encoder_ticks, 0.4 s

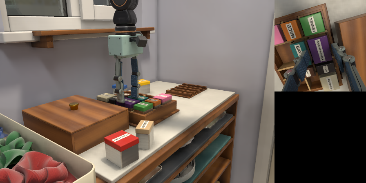R joints -12 41 7 83 -5 55 20, 582 159 880, 1 0 -100, 1 100 0, 55. Torso joints 305. Camera 112 670 1080, 62 -74 -27, -77 -64 -3
1914,2519,2123,2992,1986,2679,2278,55,305

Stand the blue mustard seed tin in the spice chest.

1957,2468,2121,3032,1973,2610,2216,41,305
